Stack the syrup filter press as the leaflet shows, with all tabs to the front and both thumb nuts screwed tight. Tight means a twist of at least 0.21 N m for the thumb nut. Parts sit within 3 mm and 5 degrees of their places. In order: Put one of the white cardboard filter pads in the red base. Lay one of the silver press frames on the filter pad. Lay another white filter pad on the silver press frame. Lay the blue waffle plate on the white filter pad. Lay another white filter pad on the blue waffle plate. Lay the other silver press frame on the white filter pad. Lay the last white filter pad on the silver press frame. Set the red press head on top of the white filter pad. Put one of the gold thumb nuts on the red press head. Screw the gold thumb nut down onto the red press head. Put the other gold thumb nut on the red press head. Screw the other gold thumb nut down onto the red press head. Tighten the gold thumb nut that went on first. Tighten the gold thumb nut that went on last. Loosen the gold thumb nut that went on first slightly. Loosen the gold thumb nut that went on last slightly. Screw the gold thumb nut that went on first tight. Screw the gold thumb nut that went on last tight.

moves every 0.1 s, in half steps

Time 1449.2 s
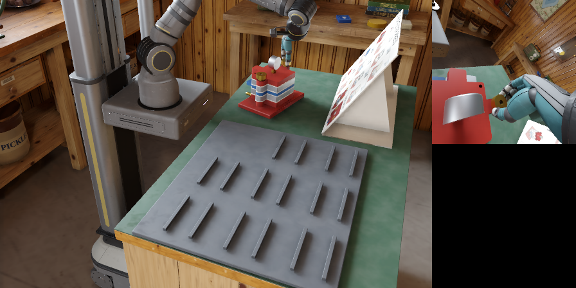C533 R556628572502600499494501600023t512522604i518558605m503557604e490570579

R498498499502434501500
R498498499502440501500
R496498498500452500500
R497500497500464500500e517514490
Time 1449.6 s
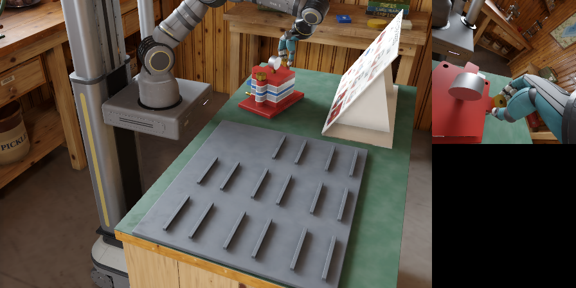C533 R556628572502600500461501592023t513522604i518558605m503556604e497576577

R497500497498478499500
R497498497
hold
R497498497499500502500
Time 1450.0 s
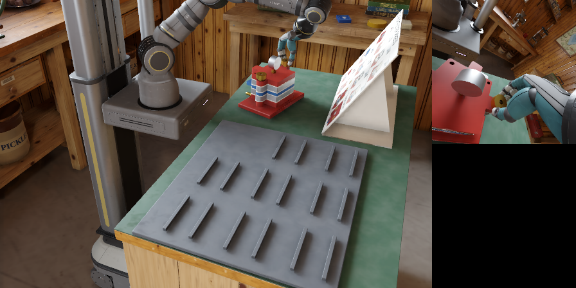C533 R556628572502600500454501589023t513522604i518558605m503556604e498577577

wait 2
Rt503516495i499490497m500497499
Rt501507499i500496499m500499500
Rt500499500i500501500m500501500
hold
Rt500498500i500502500m500502500
Rt500498500i500502500m500502500
Rt501495500i500504500m500505500
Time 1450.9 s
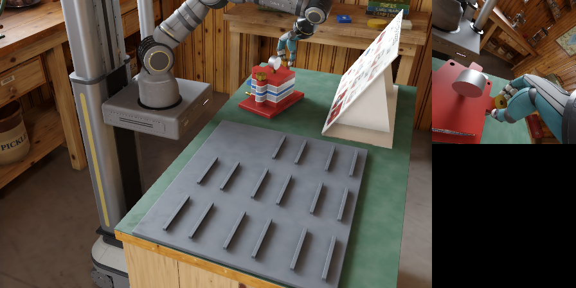C533 R555628572501600500454501589028t512519605i518561605m503559605e498577576

Rt501491500i500508500m500510500
Rt501493500i500506500
Rm500505501
hold
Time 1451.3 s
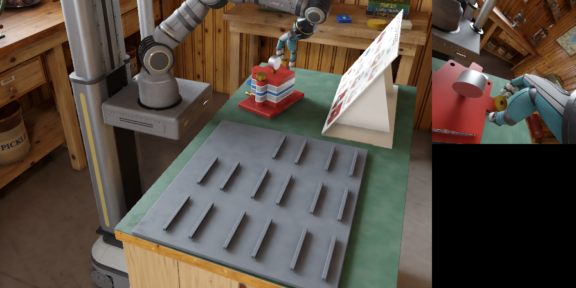C533 R555628572501600500455501589044t513511605i518567605m503568606e498577576

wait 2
R499500497500510500500
R498498499500522500500
R498498499500542500500
R498498499500560500500
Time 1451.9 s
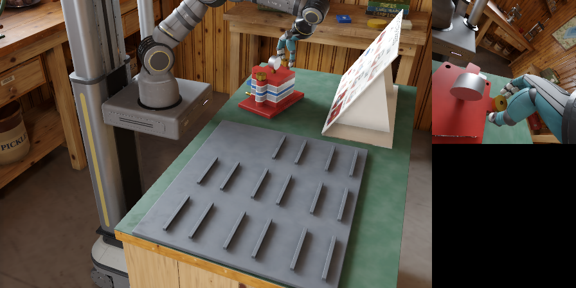C533 R555628572501600499465501594044t513511605i518567605m503568606e496575577

R499498497500578500500
R500498500501592498500
R500498500501600498500e421450505
R498498499501602498500
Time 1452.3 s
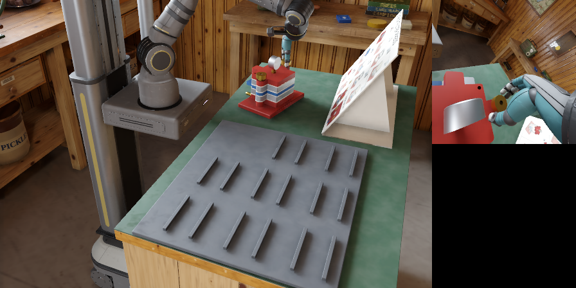C533 R555628572501600499515501599044t513511605i518567605m503568606e486567577

R498498499500602500500
R497500497500604500500
R499500497500604500500
R499502497500604500500
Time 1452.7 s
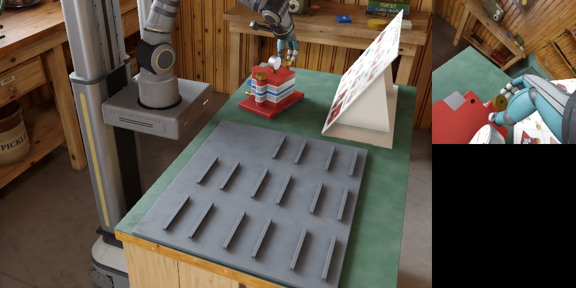C533 R555628572500600498569502572044t513511605i518567605m503568606e469560574

R501502498500602500500
R503500499500600500500
R504496500499598497500
R506492501497596497500e473498501
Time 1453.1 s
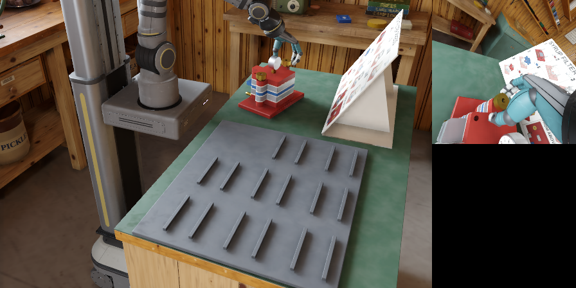C533 R555629572497600499598503520044t513511605i518567605m503568606e457558563

R505494502497596497500
R504496500499600497500
R503498499499602497500
R502498496499604497500
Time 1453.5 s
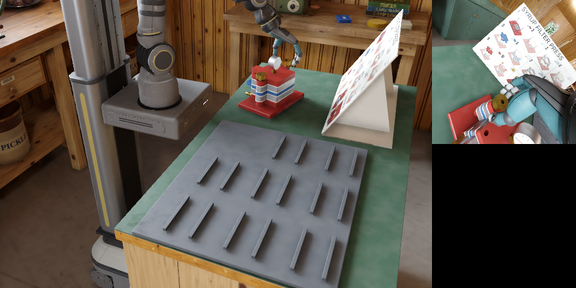C533 R556629573498600500596502471044t513511605i518567605m503568606e457558567

R502498495498606499500
R502498496498606499500
R503500499498602499500
R501500498498592499500
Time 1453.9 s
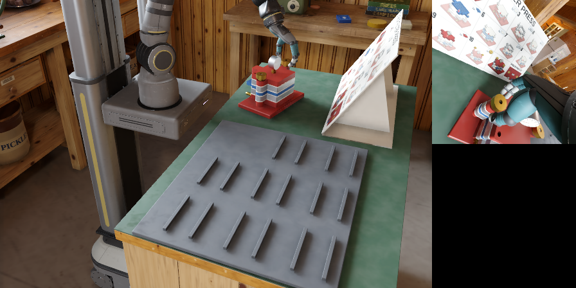C533 R556628572498600500555501416044t513511605i518567605m503568606e466559574

R501502498500576500500
R501500498500558500500
R501500498500538500500
R501498498500520500500
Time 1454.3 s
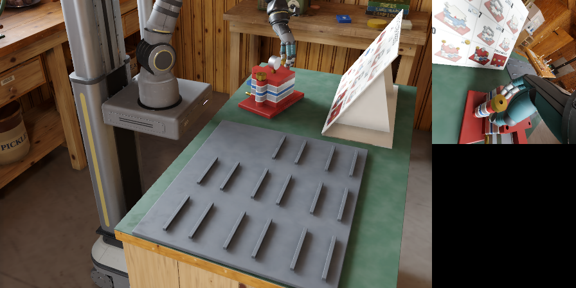C533 R556628572499600501521501402044t513511605i518567605m503568606e474562579

hold
hold
hold
Rt500507500i500495500m500494500
Rt500512500i500489500m500488500
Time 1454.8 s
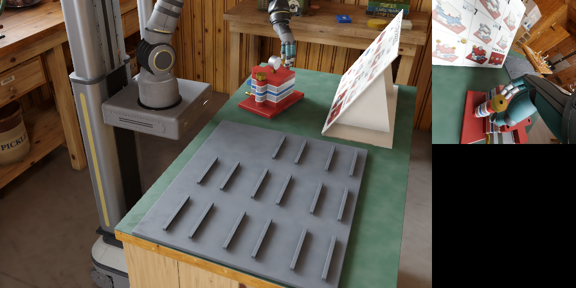C533 R556628572499600501516501401042t513512605i518567605m503567606e475562579

Rt500513500i500488500m500487500
Rt500502500i500499500m500499500
Rt500508498i500496499m500499499
Rt501515496i499492498m501497498
Rt501519494i499488497m501494498
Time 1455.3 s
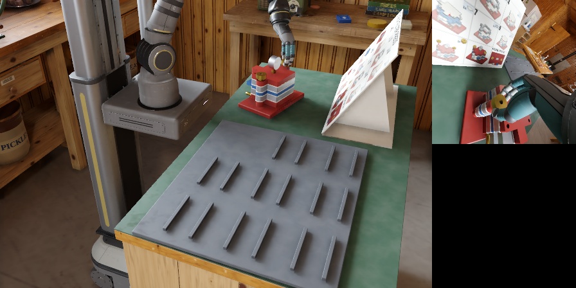C533 R556628572499600501516501401025t513521604i518559605m503558605e475562579

Rt502517495
R500500496500496500500t502519494i500487496m500494498
R500498496500488500500
R500498496500476500500t502513497i500491498m500496499
R499498497500462500500t502514496i499491498
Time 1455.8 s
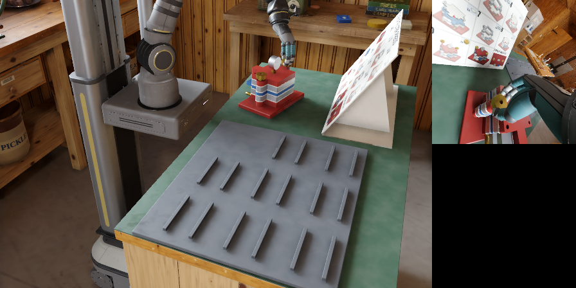C533 R556628572499600500522501402024t513521604i518558605m503557605e473562579

R501498498500450500500t502516496i499490498m500496499
R501498498500440500500t501514496i499491498m500497499
R501498498500432500500t501513497
R501500498500430500500
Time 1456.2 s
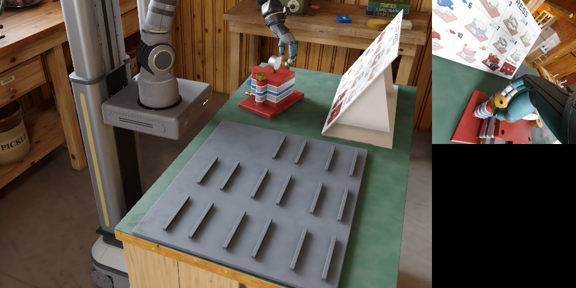C533 R556628572498600500552501415024t514521604i517559605m503557605e467559574

R499500497500428500500
R499500497502428501500
R501500498502428501500
R501500498502428501500
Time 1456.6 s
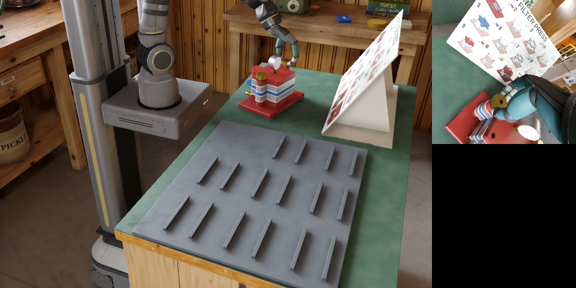C533 R556628572498600500583501444024t514521604i517559605m503557605e459558569

R500500500500428500500t499514496i500490498
R500500500500428500500t499513497
R500500500501430498500
R500500500500430500500
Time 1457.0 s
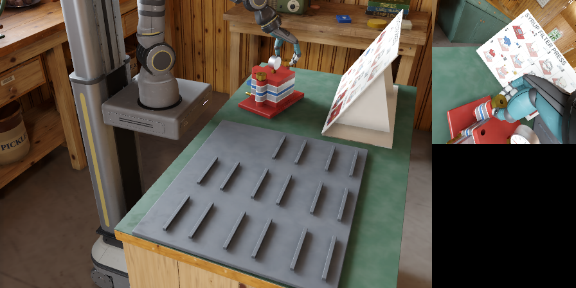C533 R556628572498600499599501484024t513522604i518559605m503558605e455558566

R500500500500428500500m501496499
R500500500500428500500t502515496i500488497m501495499
R500500500500426500500t502517494i500487496m501494498
R499500502500426500500t502518494m500494498
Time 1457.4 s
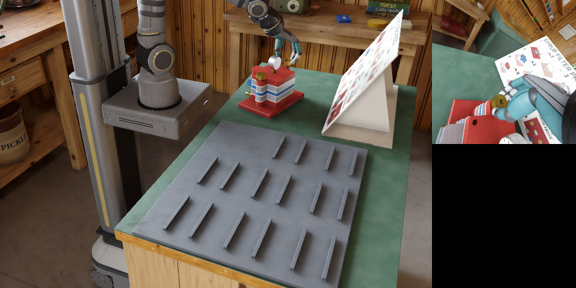C533 R556628572499600498597502525023t512522604i518559605m503558605e457558565

R501498503500426500500
R501498503501426498500
R501498503501428498500
R501498503503428499500
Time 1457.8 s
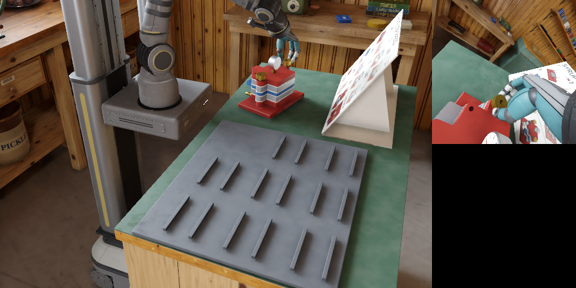C533 R556628572500600498578501563023t512522604i518558605m503557605e465559569

R500500500502428501500
R500500500500426500500t504519494
R500500500500426500500
R500502500500428500500e570530515
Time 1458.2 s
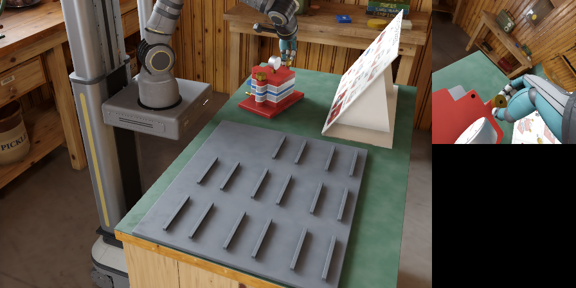C533 R556628572501600498544501590023t513521604i518558605m503556605e476562572

R498500499499428502500
R497500501499428502500
R498500499499428502500
R498500499499428502500
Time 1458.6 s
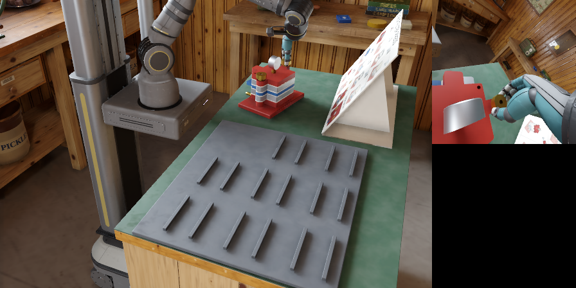C533 R556628572502600499508501600023t514521604i518558605m503556605e487568573

R496500498500432500500
R496500498499436502500
R496500498499448502500
R496500498499460502500
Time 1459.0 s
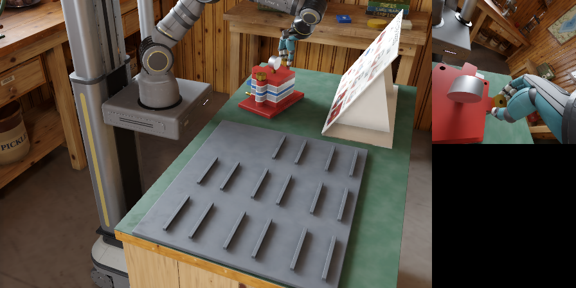C533 R556628572502600499466501594023t514521604i518558605m503556605e494573572

R496498498500474500500
R496500498500486500500
hold
hold
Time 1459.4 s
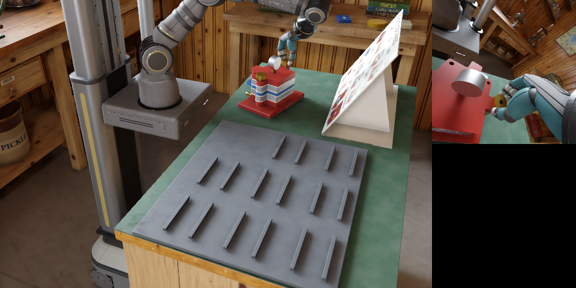C533 R556628572502600500455501589023t514521604i518558605m503556605e496575572

R496498498499500502500
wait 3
Rt501510498i499494499m500498500
Rt500501500i500499500m500499500
Rt500499500i500501500m500501500
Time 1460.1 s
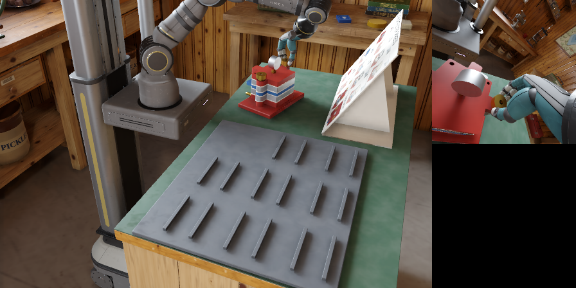C533 R555628572502600500454501589024t514520605i518558605m503556605e497575572

Rt500499500i500502500m500502500
Rt500499500i500503500m500503500
Rt500498500i500503500m500503500
Rt500492499i500508500m500509500
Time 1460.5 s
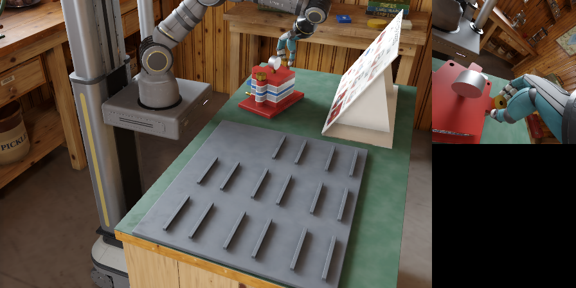C533 R555628572501600500455501589030t513518605i518561605m503559605e496575572

Rt500491499
Rt500494500i500505500
Rt500498500m501503500
hold
hold
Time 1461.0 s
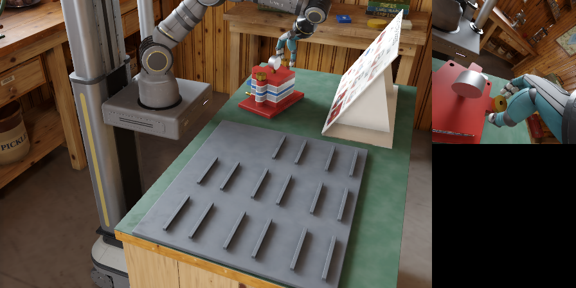C533 R555628572501600500455501589044t513510604i518567605m503567605e496575572

R500500500500506500500
R500500500500518500500
R500500500500536500500
R499500497500554500500e466472507
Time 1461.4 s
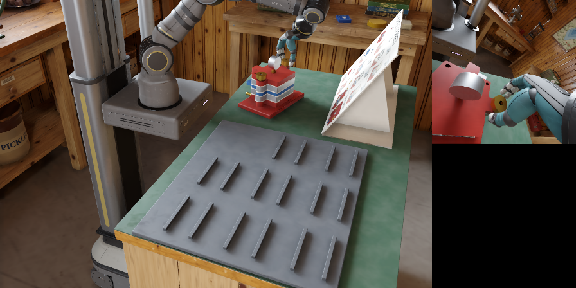C533 R555628572501600499463501593044t513511604i518567605m504567605e495574572

R499500497500572500500
R498498499500588500500
R499498497500598500500
R499498497500602500500
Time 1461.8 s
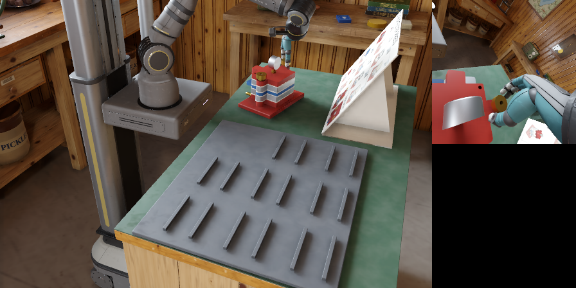C533 R555628572501600499510501599044t513511604i518567605m504567605e485567573

R499498497501604498500
R499498497501604498500
R498498499500604500500
R498498499500602500500
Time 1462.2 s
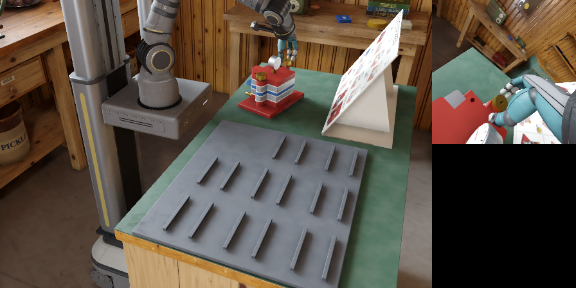C533 R555628572500600499560501580044t513511604i518567605m504567605e469560571

R500500500498600499500
R501498498498598499500
R503498499499596497500
R502496501501594498500
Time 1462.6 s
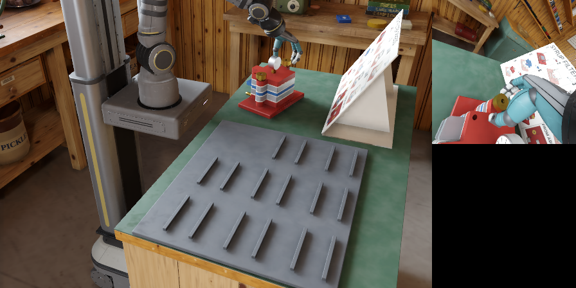C533 R555629572498600498597503526044t513511604i518567605m504567605e457557565

R504496502501592498500
R504496500501594498500
R503496497498600499500
R503496497498604499500
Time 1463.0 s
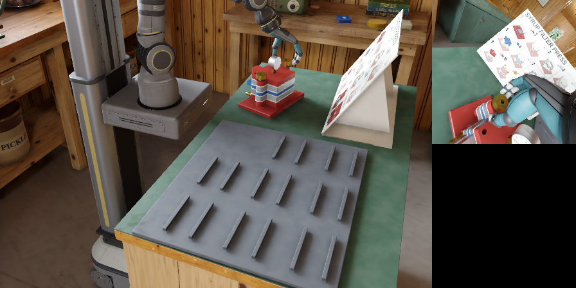C533 R556628573498600500596502471044t513511604i518567605m504567605e456557567

R503498497498606499500
R503498497498606499500
R502500496498604499500
R501502498498596499500
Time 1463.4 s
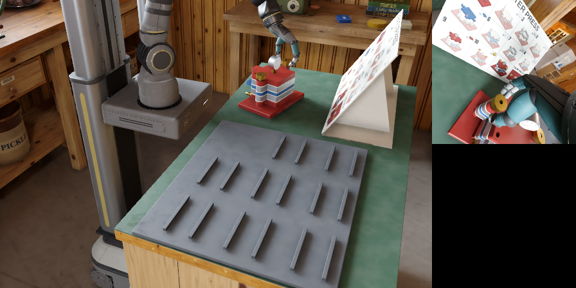C533 R556628572498600501561502421044t513511604i518567605m504567605e465559572

R499502497498586499500
R501502498498568499500
R499500497500550500500
R499500497500528500500
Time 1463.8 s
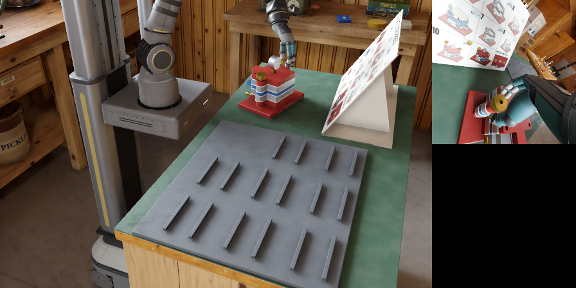C533 R556628572499600501521501402044t513511604i518567605m504567605e474562578

R499500497
hold
hold
Rt500504500i500497500m500498500
Rt500509500i500492500m500492500
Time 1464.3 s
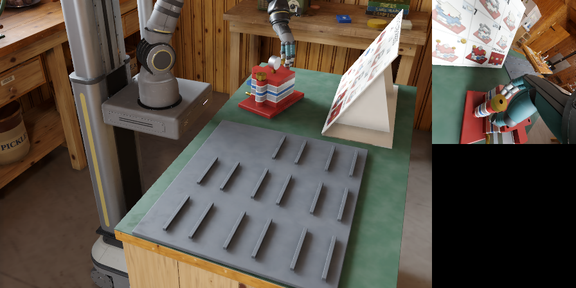C533 R556628572499600501516501401042t513512604i518566605m504567605e475562578

Rt500513500i500488500m500488500
Rt500511500i500489500m500489500
Rt500503500i499499500m500501500
Rt500507498i499496498m500502499
Rt501513496i499492497m500500498
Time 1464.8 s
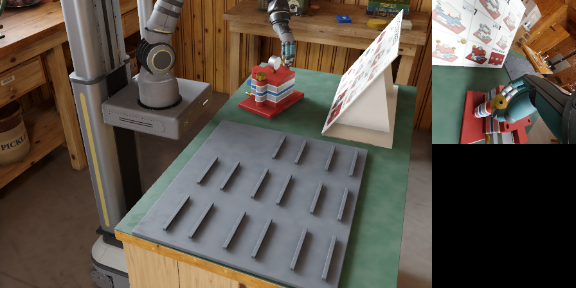C533 R556628572499600501516501401028t513520604i518560605m504560605e475562578

Rt501513496
Rt501515496i500488497m500495499
R499498497500492500500
R501498498500482500500t501515496i499488497
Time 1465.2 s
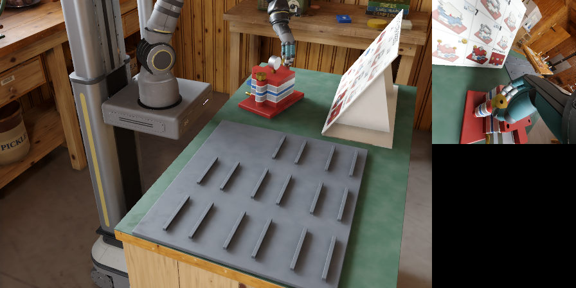C533 R556628572499600501518501402024t513521604i518559605m504558604e475562578

R501498498500468500500t501516496i499488497m500496499
R501498498500456500500
R501500498500444500500m500496499
R501500498500436500500i499488497
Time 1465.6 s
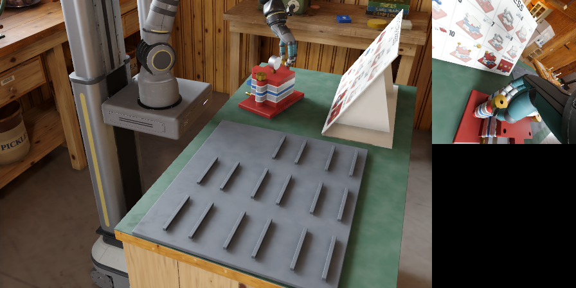C533 R556628572499600500544501410024t513521604i518559605m503558604e470560575

R501498498500430500500
R501498498500428500500
R500498500500428500500
R500500500500430500500
